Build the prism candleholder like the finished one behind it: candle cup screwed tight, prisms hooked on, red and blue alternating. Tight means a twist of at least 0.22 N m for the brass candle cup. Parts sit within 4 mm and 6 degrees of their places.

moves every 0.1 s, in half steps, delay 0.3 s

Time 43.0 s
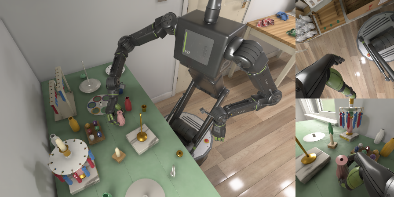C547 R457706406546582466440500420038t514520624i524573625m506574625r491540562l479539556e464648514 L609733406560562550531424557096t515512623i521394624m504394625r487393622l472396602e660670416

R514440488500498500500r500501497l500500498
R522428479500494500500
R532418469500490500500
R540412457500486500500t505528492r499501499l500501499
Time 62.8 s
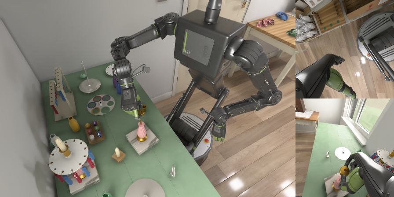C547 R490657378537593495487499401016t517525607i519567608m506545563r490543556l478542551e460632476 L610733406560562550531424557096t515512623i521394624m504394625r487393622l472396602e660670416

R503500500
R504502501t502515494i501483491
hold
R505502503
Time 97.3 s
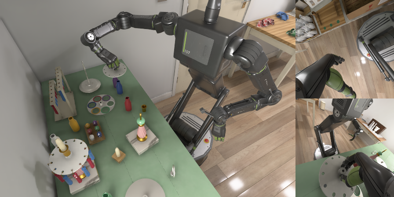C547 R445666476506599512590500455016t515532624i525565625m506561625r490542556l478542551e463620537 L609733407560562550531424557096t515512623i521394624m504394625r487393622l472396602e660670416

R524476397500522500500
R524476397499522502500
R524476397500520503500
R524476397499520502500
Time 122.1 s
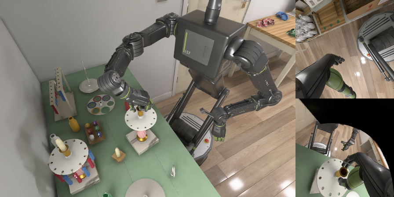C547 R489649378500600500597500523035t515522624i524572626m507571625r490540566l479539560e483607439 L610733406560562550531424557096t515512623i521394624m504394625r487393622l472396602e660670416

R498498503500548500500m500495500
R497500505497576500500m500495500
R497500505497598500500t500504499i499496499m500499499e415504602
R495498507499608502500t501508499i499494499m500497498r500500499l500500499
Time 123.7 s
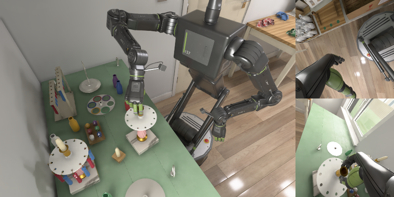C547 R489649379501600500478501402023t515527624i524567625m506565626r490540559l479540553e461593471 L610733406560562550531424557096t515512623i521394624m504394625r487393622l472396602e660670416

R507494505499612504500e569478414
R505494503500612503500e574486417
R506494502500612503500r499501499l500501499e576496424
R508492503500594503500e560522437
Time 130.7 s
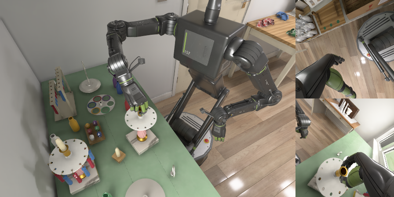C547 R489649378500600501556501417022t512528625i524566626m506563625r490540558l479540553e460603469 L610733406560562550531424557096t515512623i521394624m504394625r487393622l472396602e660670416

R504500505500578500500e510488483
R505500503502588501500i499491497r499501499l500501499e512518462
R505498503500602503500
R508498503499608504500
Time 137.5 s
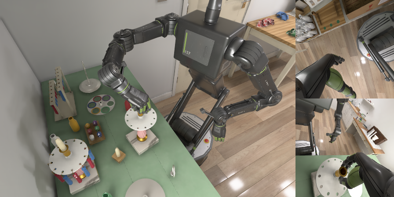C547 R489649377500600500596500472024t514525624i524566626m507563625r490540563l479540557e470609452 L610733406560562550531424557096t515512623i521394624m504394625r487393622l472396602e660671416

R500500507500588500500t503511498m500494498l500501498
R500500507500584500500r500501497l500501498
R501500508499578502500i499493499l500501498e503440520
R503500507499576502500
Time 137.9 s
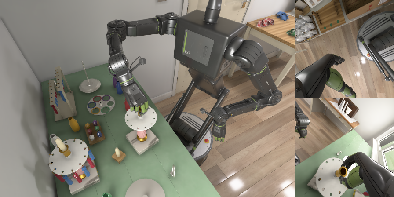C547 R489649378499600501555501416023t514526624i524566625m506562625r490540559l479540554e460604468 L610733406560562550531424557096t515512623i521394624m504394625r487393622l472396602e660670416

R503500507499578502500e513468489
R505500506499578502500t504509498i498492498r500501499l500501499e509508474
R507500505502588501500e513520458
R507500505502600501500e530502438
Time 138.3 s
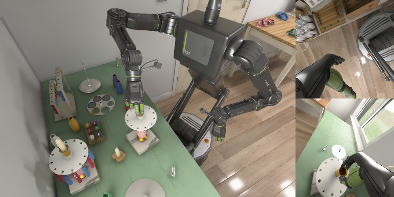C547 R489649378500600500499500400023t514527624i524566626m507563626r490541557l478541552e461592473 L610733406560562550531424557096t515512623i521394624m504394625r487393622l472396602e660671416

R508498503500606503500r499502499e546484425
R508498503500608503500e556486417
R509498501500608503500e565488416
R507498500500608503500e571492418
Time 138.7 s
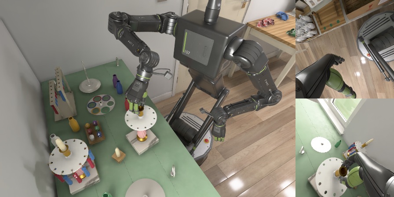C547 R489649379501600500436501424023t515526624i524566626m507563626r490542556l478542551e464592465 L609733406560562550531424557096t515512623i521394624m504394625r487393622l472396602e660670416

R508496499500608503500
R510496497500606503500
R507496497500588503500
R506496499499566502500
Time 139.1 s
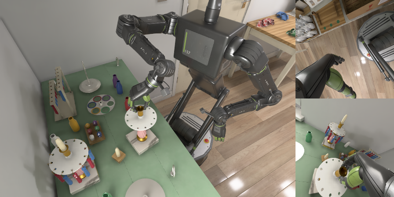C547 R489649379501600500400501493023t514526624i524566626m507562626r490543556l478542551e476590448 L610733406560562550531424557096t515512623i521394624m504394625r487393622l472396602e660670416

R506496499500538500500
R504496498500514500500
R503496500500504500500
hold
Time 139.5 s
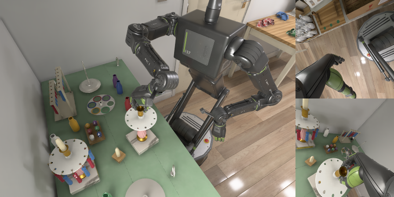C547 R490650379500600500414500550023t514526624i524566626m507563626r489543556l478542551e487595437 L610733406560562550531424557096t515512623i521394624m504394625r487393622l472396602e660670416

hold
Rt503508498i499493498m499495498
Rt501504499i500497499m500498499
Rt500499500i500501500m500501500
Rt500497500i500502500m501502500
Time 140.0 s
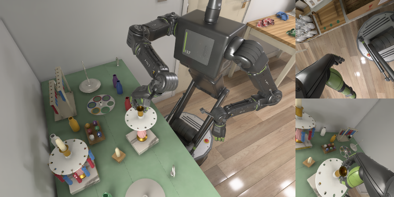C547 R490650379500600500415500553023t514526624i524566626m507563626r489543556l478542551e488596436 L610733406560562550531424557096t515512623i521394624m504394625r487393622l472396602e660670416

Rt500494500i500504500m500504500
Rt501493500i500505499m500509499r500498504l501498502
Rt501497500m500509498r500499503l500499502
Ri500501499r500498507l500499504
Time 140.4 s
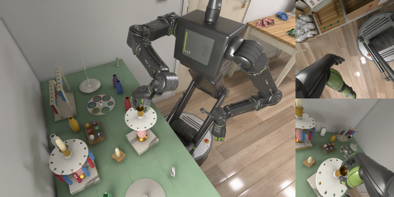C547 R490649379500600500415500553028t514525624i524569626m506566626r489543556l478542551e488596436 L610733406560562550531424557096t515512623i521394624m504394625r487393622l472396602e660670416

R500498503500498500500t500501500m500501500r500500504l500499503
R499498504500482500500i500499500m500498500r500499503l501497504
R499498504500460500500m500497501r500500502l501498503e480484518
R497498505501434498500r500500502l501499503
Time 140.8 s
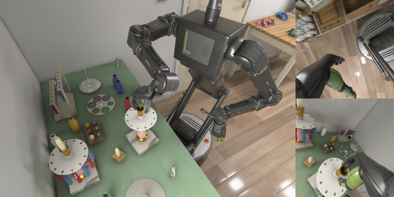C547 R491649378500600500415500553039t515520624i524573625m506575624r490541561l478541554e489596436 L610733406560562550531424557096t515512623i521394624m504394625r487393622l472396602e660670416

R497498505501412498500r500500502
R497498505501400498500r500500502e443476560
R497498505500398497500l500500501
R498500503500400497500r500499501
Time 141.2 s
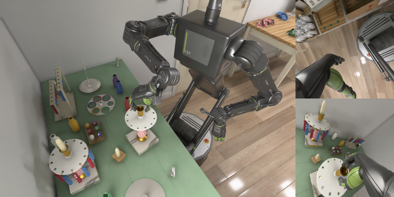C547 R490649378500600501402500518036t515521624i524572625m506572625r490541564l479539558e484593440 L610733406560562550531424557096t515512623i521394624m504394625r487393622l472396602e660671416

R499498502501400498500e445502574
R499498502501398498500
R499500502500398497500e453518572
R496500502500406497500
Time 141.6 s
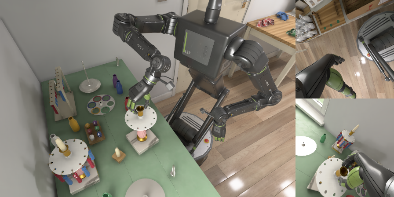C547 R490649379500600501417501444036t515521624i524572625m506572625r490541566l478539559e471590455 L610733406560562550531424557096t515512623i521394624m504394625r487393622l472396602e660670416

R494500501500414497500e476516544
R497498500500418497500
R498498499498420499500
R500498497498420499500
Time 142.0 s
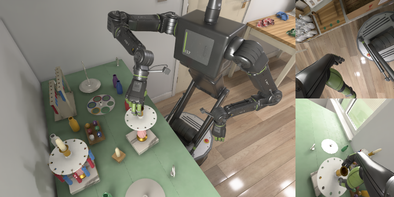C547 R489649379500600501476501403036t515521624i524572625m506572625r490540566l478539559e462593469 L610733406560562550531424557096t515512623i521394624m504394625r487393622l472396602e660670416

R501498498500418500500e501562478
R503498500501414498500e510580463
R500500500501408498500
R500500500498402499500
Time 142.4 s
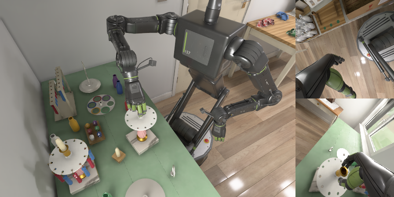C547 R489649378500600500535500406036t515521624i524572625m506572625r490540566l478539559e459600473 L610733406560562550531424557096t515512623i521394624m504394625r487393622l472396602e660670416

R503496500498406499500
R504498501500426500500
R502498501499452502500
R499496502499478502500
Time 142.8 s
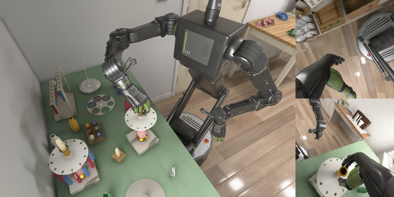C547 R489649378500600500587500450036t515521624i524572625m506572625r490540566l478539559e463612462 L609733406560562550531424557096t515512623i521394624m504394625r487393622l472396602e660670416

hold
hold
hold
R500498503
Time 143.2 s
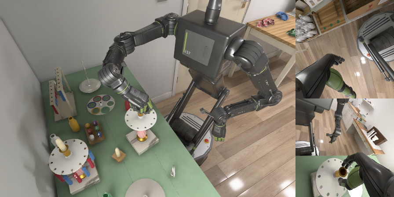C547 R489649377500600500598500479036t515521624i524572625m506572625r490540566l478539559e470612451 L610733406560562550531424557096t515512623i521394624m504394625r487393622l472396602e660670416

Rt500504500i500496500m500495500
hold
Rt500504500i500496500m500494499
Rt500501500i500496500m500494499
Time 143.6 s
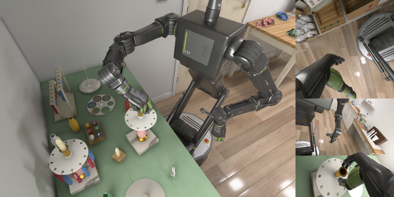C547 R489649377500600500598500479036t515521624i524572625m506572626r490540566l478539559e470612451 L610733406560562550531424557096t515512623i521394624m504394625r487393622l472396602e660670416

Rt500499500i500496500m500495500
Ri500499500m500496500
Rt500503500m500501500
Rt501507499i499498500m500499499r500500499l501501499
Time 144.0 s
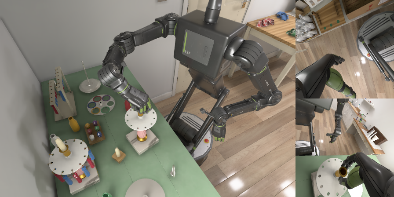C547 R489649377500600500598500479027t515524624i524568625m506565625r490540566l478539559e470612451 L610733406560562550531424557096t515512623i521394624m504394625r487393622l472396602e660670416

R498498503500502500500t501509498i499497499m500498498r500500497l501501497
R499498504500520500500t500506499m500498499
R499498504500542500500t500506499m500497499r500500497e470500542
R498498506499568502500i500497499r500500497l500500498
R498500506499590502500t502507499i500497499l500500498
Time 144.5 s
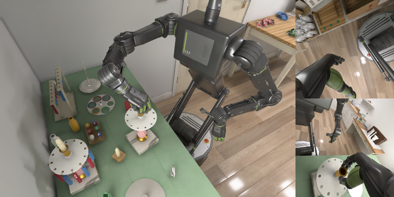C547 R489649377500600500597500476025t515525624i524567625m506564625r490540564l479539557e470612451 L610733406560562550531424557096t515512623i521394624m504394625r487393622l472396602e660670416

R500500507500596500500t503508498i499496499r500500497l500501498e460482570
R500498507498592499500t503509498i499495499m499495498r500501497l501501498
R501500506499588502500l501501498
R503500507499584502500r500501497l500501498
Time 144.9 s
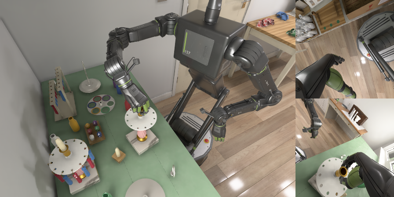C547 R489649378499600501570501429024t513526624i524567625m507564625r490540561l479540555e462612464 L610733406560562550531424557096t515512623i521394624m504394625r487393622l472396602e660670416

R503498507499584502500
R503498507500586500500
R504498505500588500500
R507498505500594503500t504508498r500501499l500501499
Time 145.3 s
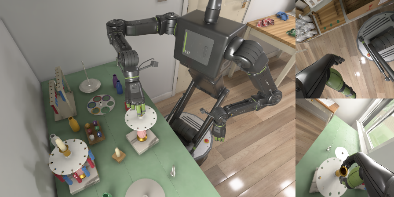C547 R489649378500600500513500401024t513527624i524567625m506564625r490541558l479541552e458605473 L610733406560562550531424557096t515512623i521394624m504394625r487393622l472396602e660670416

R507498505500600503500
R507498505500602503500
R508496503500602503500
R507496500500602503500e560494420
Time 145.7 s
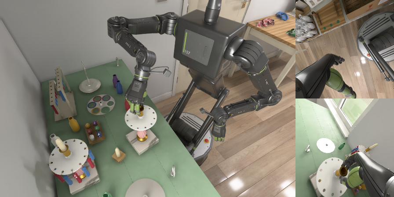C547 R489649379501600500448501415024t514527624i524567625m506565625r490542556l478542551e461599467 L609733406560562550531424557096t515512623i521394624m504394625r487393622l472396602e660670416

R507496500500602503500e569478424
R507496500500586503500e566466439
R507494500500564503500e555464458
R504494501500536503500
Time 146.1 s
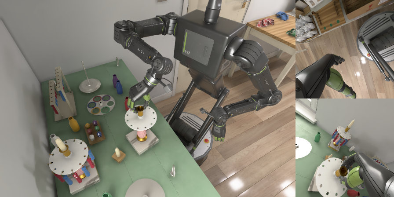C547 R490650379501600500403501475024t514527624i524567625m506564625r490542556l478542551e471597452 L610733406560562550531424557096t515512623i521394624m504394625r487393622l472396602e660670416

R504494501500514500500t502507499i499493498r500501500
hold
hold
Rt501504499i499496499m500496499
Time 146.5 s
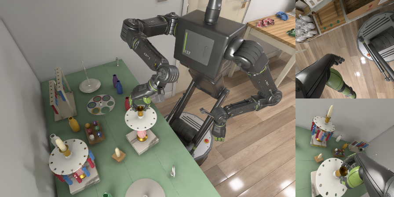C547 R490650379499600500401499514024t515527624i524568625m506565625r490542556l478542551e481592443 L610733406560562550531424557096t515512623i521394624m504394625r487393622l472396602e660670416

Rt500501500i500499500m500499500
Rt500498500i500502500m500502500
Rt500496500i500504500m500504500
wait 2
Rm500500499
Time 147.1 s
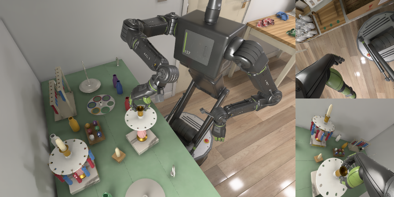C547 R490650379500600500401500515026t514526624i524569625m506566626r490543556l478542551e482592442 L610733406560562550531424557096t515512623i521394624m504394625r487393622l472396602e660670416

hold
R498498503500492500500
R498498503500472500500e487488515
R498500503500446500500i500499500
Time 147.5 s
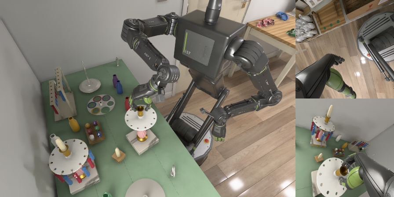C547 R491649379500600500401500515033t514523624i524573625m506570625r490543556l478542551e482592442 L610733406560562550531424557096t515512623i521394624m504394625r487393622l472396602e660670416

R497500505501420498500
R497498505501404498500e442494567
R498498503500398497500m500502500r500499501l500499501
R498500503500396497500t501499500r500498503l501498503e445508577
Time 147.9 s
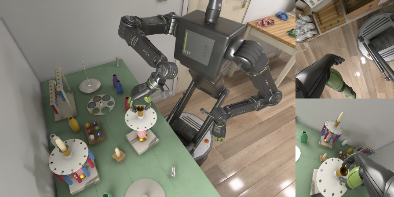C547 R490650379500600500401500486033t514523624i524572625m506569625r490543556l478542551e478590446 L610733406560562550531424557096t515512623i521394624m504394625r487393622l472396602e660670416

R497500500501396498500i500501500r500497504l501497504
R497498500500400500500m501501500r500499506l500499504e462520564
R497498500500408497500t500499500l500499503e474512550
R497500500500416497500r500499503
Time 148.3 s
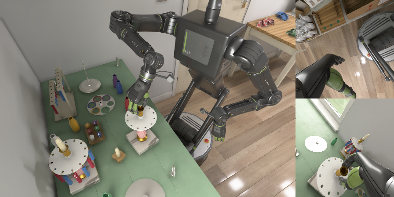C547 R490650379500600501440501420034t514523624i524571625m506571625r490541558l478541553e466590462 L610733406560562550531424557096t515512623i521394624m504394625r487393622l472396602e660670416

R498498499500422497500r500500502l500500502
R500500500500422497500r500500502
R500498500500422497500l501500502e498536489
R500498500500418500500r500500502l501500502
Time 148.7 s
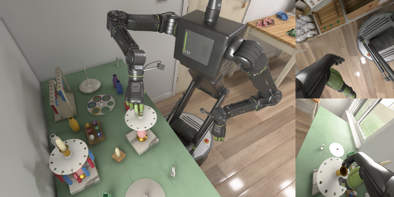C547 R489649379499600501503501400035t515522624i524572625m507572625r490540563l478539556e460594472 L610733406560562550531424557096t515512623i521394624m504394625r487393622l472396602e660670416

R501498498500414500500
R503500500500408500500l500500501
R503498500498400499500e541522421
R503496500498396499500
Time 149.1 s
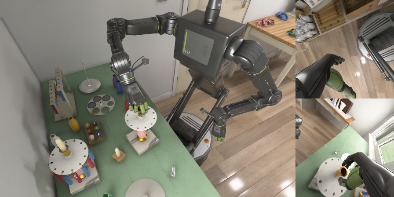C547 R489649378500600501559501419035t515522624i524572625m507572625r490540566l479539559e460602470 L610733406560562550531424557096t515512623i521394624m504394625r487393622l472396602e660670416

R501496498500396500500
R502498501500408500500
R503496502500430500500
R500496503500456503500
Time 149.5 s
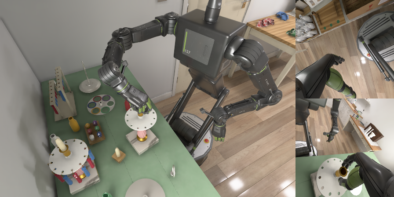C547 R489649377500600500598500480035t515522624i524572625m507572625r490540566l479539559e468608454 L610733406560562550531424557096t515512623i521394624m504394625r487393622l472396602e660670416

R499498504500482503500
hold
hold
hold
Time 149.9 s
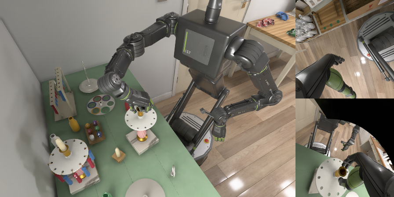C547 R490649377501600500597499525035t515522624i524572625m507572625r490540566l479539559e483607438 L610733406560562550531424557096t515512623i521394624m504394625r487393622l472396602e660670416

hold
Rt500504500i500496500m500496500
hold
Ri500496500
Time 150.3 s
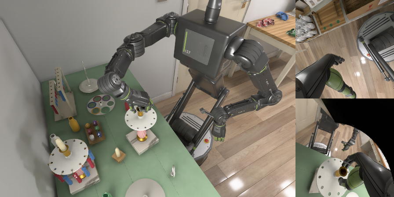C547 R490650377500600500597500525035t515522624i524572625m507572625r490540566l479539559e484607438 L609733406560562550531424557096t515512623i521394624m504394625r487393622l472396602e660670416

Rt500503500i500496500m500496500
Rt500498500i500496500m500496500
Ri500501500
Ri500501500m500496501
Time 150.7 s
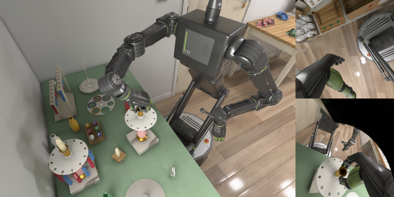C547 R490650377500600500597500525028t515525624i524569625m507568625r490540566l479539559e484607438 L610733406560562550531424557096t515512623i521394624m504394625r487393622l472396602e660670416

R498498503m500496501
Rt501502500i500498500m499500500
Rt501506499i500496499m500498498r500500499l500500499
Rt501510498i499494498m500496497r500500497l500500497
Rt501510498i499494499l501500497
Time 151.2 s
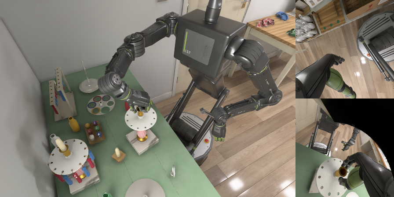C547 R490649377500600500597500525028t514523624i524569625m507564626r490540566l479539559e484607438 L610733406560562550531424557096t515512623i521394624m504394625r487393622l472396602e660670416

R499498504500506500500t500505499i499496499m500498499r500500497
R499498504500526500500m500498499r500500497l501501498
R499498504499550502500t501505499m500497499l500500498e441506551
R497498505499576502500t502506499i500496499r500500497l500500498
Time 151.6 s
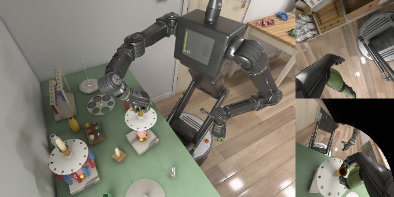C547 R490650377500600500597500525024t515526623i524567625m506564625r490540564l479539557e484607438 L610733406560562550531424557096t515512623i521394624m504394625r487393622l472396602e660670416

R497498505500596500500t502508499i499495499m500496499r500500497l500500498e420502598
R497498505498606499500l500501498
R498498506497606500500t503508499r500501497l500501498e443478594
R501500506497598500500i499494499l500501498e461460578
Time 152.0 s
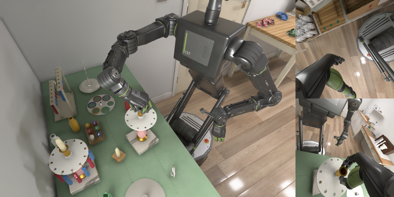C547 R489650377499600501599501490024t514526623i524567625m506564625r491540561l479540555e473608448 L610733406560562550531424557096t515512623i521394624m504394625r487393622l472396602e660671416

R501500506498588499500r499501498
R501500506500584500500e493438537
R501500506499578502500
R501500506499576502500t504508498r500502499l500501499
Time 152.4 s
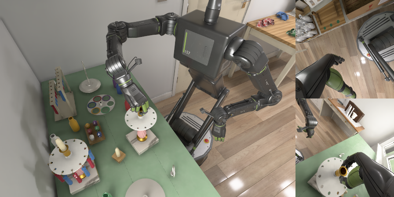C547 R489649378499600500565501424024t514527624i523567625m506564625r491541557l479541552e461603467 L610733406560562550531424557096t515512623i521394624m504394625r487393622l472396602e660670416

R501500506499576502500
R502500504499578502500e511488481
R503500502500582503500e507520470
R503498502500590500500
